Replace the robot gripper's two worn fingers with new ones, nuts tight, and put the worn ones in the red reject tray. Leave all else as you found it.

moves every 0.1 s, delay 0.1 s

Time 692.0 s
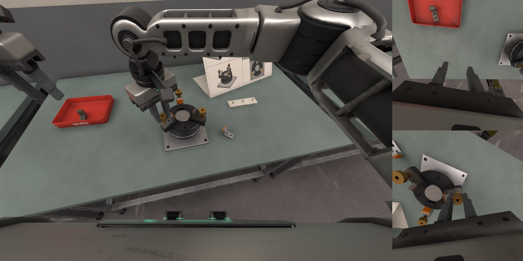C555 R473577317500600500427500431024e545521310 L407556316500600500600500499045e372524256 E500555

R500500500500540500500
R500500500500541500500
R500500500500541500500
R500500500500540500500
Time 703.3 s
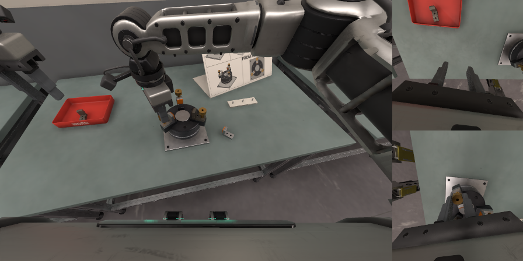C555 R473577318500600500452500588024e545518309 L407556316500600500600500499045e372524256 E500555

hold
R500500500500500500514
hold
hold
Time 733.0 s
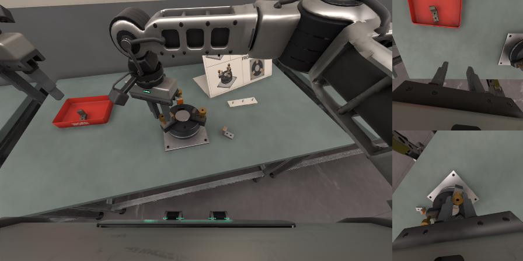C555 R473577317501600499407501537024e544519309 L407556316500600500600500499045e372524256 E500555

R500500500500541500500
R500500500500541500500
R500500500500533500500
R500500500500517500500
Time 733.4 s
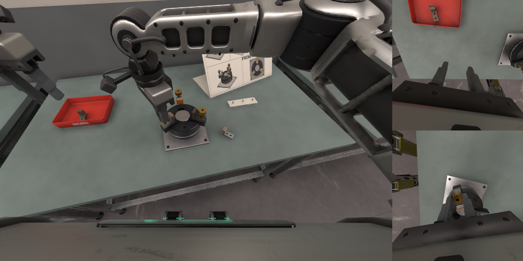C555 R473577317501600499450501586024e545518309 L407556316500600500600500499045e372524256 E500555

hold
hold
R500500500500499500515
R500500500500499500514
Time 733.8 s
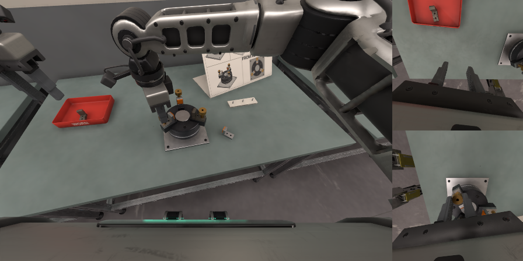C555 R473577317500600499458501591024e545518309 L407556316500600500600500499045e372524256 E500555

hold
hold
hold
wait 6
R500500500500500500496
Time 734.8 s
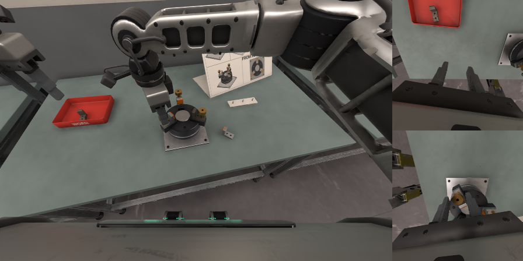C555 R473577317500600499457501590038e545518309 L407556316500600500600500499045e372524256 E500555

hold
R500500500500500500496
hold
R500500500500500500496
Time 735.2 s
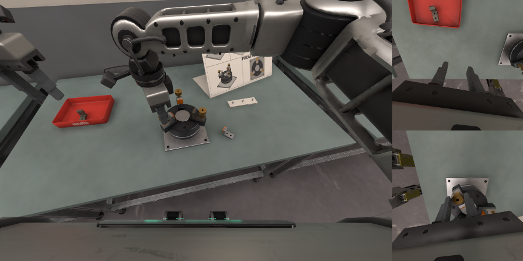C555 R473577317500600499457501590030e545518309 L407556316500600500600500499045e372524256 E500555

hold
R500500500500500500496
hold
R500500500500500500496
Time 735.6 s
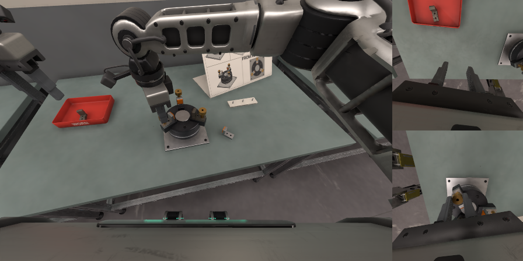C555 R473577317500600499457501590024e545518309 L407556316500600500600500499045e372524256 E500555

hold
R500500500500500500496
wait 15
R500500500500500500515
R500500500500500500514
hold
hold
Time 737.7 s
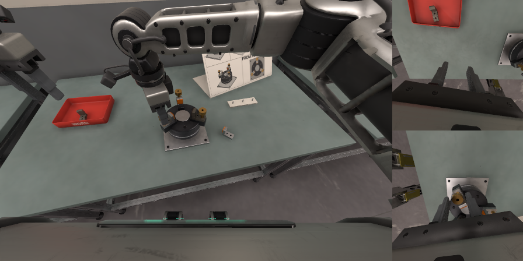C555 R473577317500600499457501590038e545518309 L407556316500600500600500499045e372524256 E500555

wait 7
R500500500500494500500
R500500500500482500500
R500500500500473500500
R500500500500469500500
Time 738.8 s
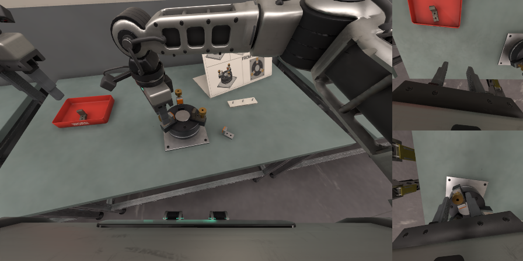C555 R473577317501600499442501581038e545518309 L407556316500600500600500499045e372524256 E500555

R500500500500469501500
R500500500500469501500
R500500500500469500500
R500500500500469500500
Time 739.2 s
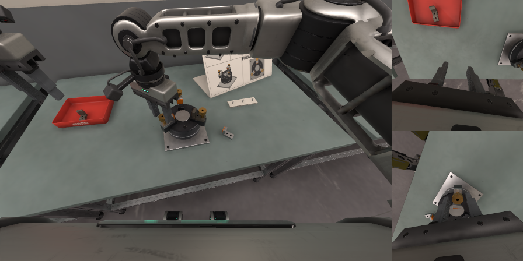C555 R473577317500600499412501547038e545519309 L407556316500600500600500499045e372524256 E500555

R499500500500469500500
R500500500500469500500
R500500500500469500500
R501500500500469500500
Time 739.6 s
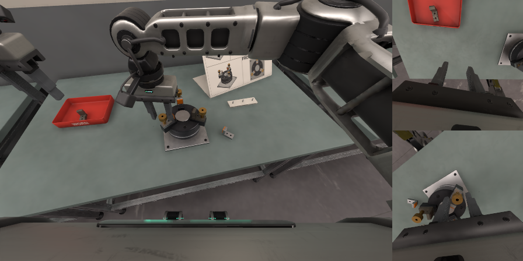C555 R473577317501600499400501502038e544520309 L407556316500600500600500499045e372524256 E500555

R500500500500469500500
R500500500499469501500
R500500500499469501500
R500500500500469500500
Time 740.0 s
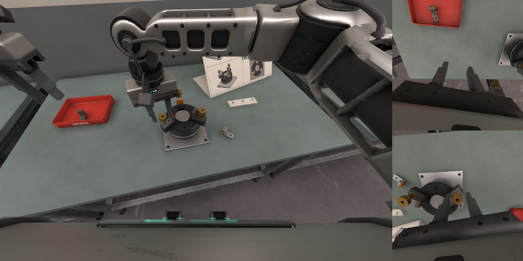C555 R473577317501600499410500457038e545521309 L407556316500600500600500499045e372524256 E500555

R499500500500468500500
R499500500500469500500
R500500500500469501500
R500500499500469501500
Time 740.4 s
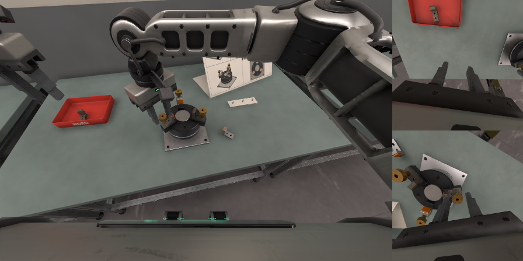C555 R473577317501600499439500421038e544521309 L407556316500600500600500499045e372524256 E500555

R501500500500469500500
R500500500500469500500
R500500500500469500500
R500500500500469500500
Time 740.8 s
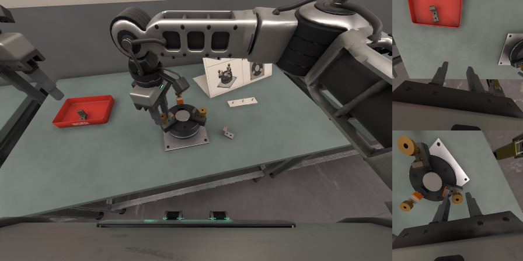C555 R473577317500600499481500402038e545522310 L407556316500600500600500499045e372524256 E500555

R500500500500469500500
R500500500500469501500
R500500500500469501500
R500500501500475500500
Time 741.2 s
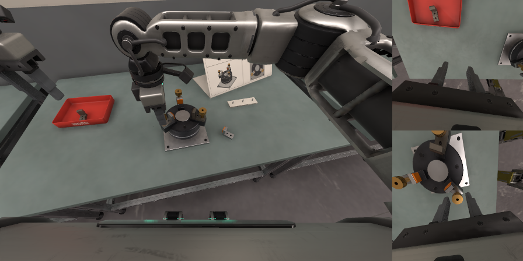C555 R473577317500600500527500404038e545522310 L407556316500600500600500499045e372524256 E500555

R500500501500487500500
R500500500500496500500
hold
R500500500
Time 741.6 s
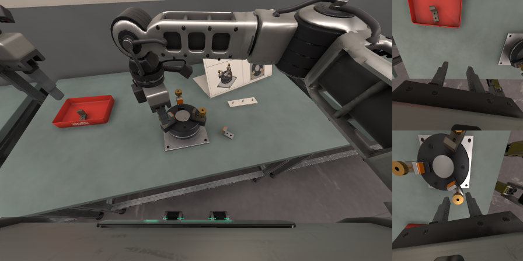C555 R473577317500600500543500410038e545523310 L407556316500600500600500499045e372524256 E500555

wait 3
R500500500500500500496
hold
R500500500500500500496
hold
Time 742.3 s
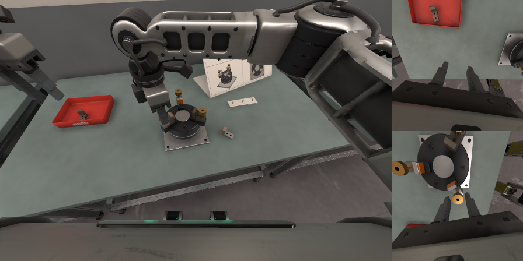C555 R473577317500600500543500410034e545523310 L407556316500600500600500499045e372524256 E500555

R500500500500500500496
hold
R500500500500500500496
hold
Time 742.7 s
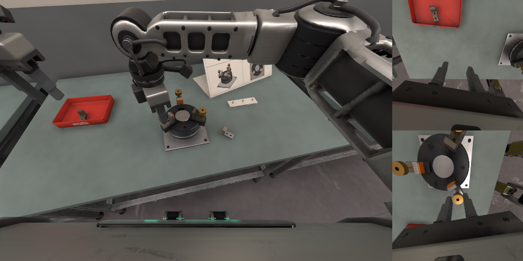C555 R473577317500600500543500410026e545523310 L407556316500600500600500499045e372524256 E500555

R500500500500500500496
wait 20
R500500500500503500500
R500500500500509500500
R500500500500514500500
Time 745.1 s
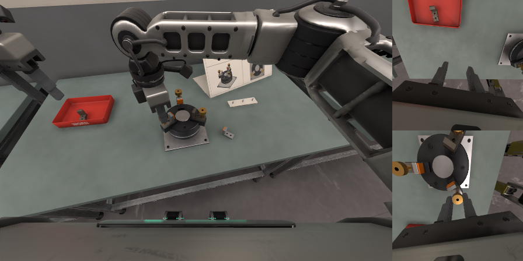C555 R473577317500600500542500409024e545523310 L407556316500600500600500499045e372524256 E500555

R500500500500516500500
R500500500500516500500
R500500500500516500500
R500500500500515500500
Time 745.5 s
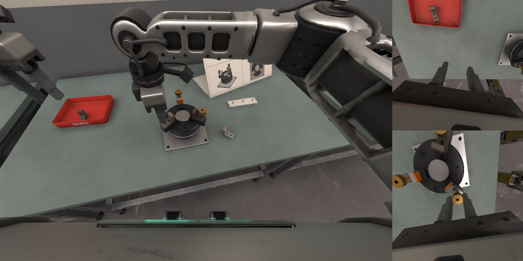C555 R473577317500600500521500402024e545523310 L407556316500600500600500499045e372524256 E500555

R500500500500515500500
R500500500500515500500
R500500500500516500500
R500500500500516499500
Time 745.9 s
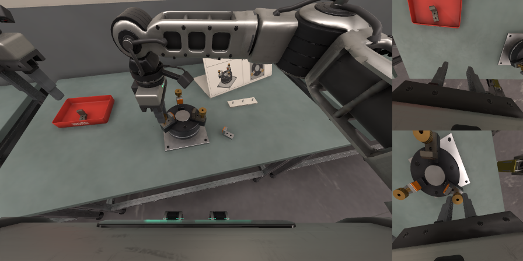C555 R473577317500600500498500400024e545522310 L407556316500600500600500499045e372524256 E500555

R500500500500515499500
R500500500500515500500
R500500500500516500500
R500500500500516500500
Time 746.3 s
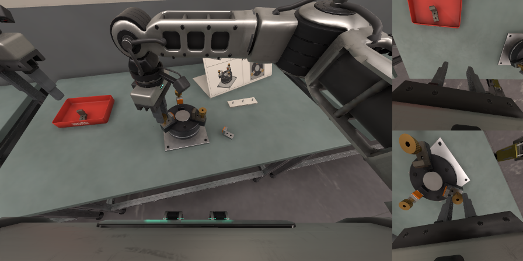C555 R473577317501600500475500403024e545522310 L407556316500600500600500499045e372524256 E500555

R500500500500515500500
R500500500500515500500
R500500500500515500500
R500500500500513500500
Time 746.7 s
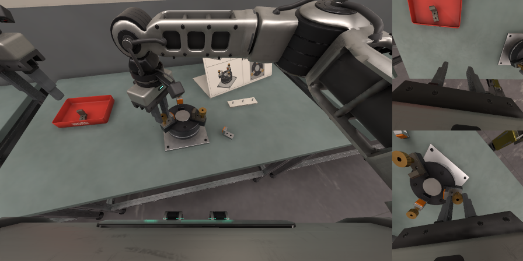C555 R473577317500600499453500412024e545522310 L407556316500600500600500499045e372524256 E500555

hold
hold
hold
R500500500500507500500
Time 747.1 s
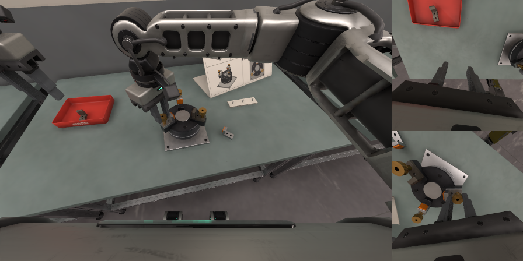C555 R473577317500600499443500418024e545522310 L407556316500600500600500499045e372524256 E500555

R500500500500522500500
R500500500500533499500
R500500500500537499500
R500500500500537500500
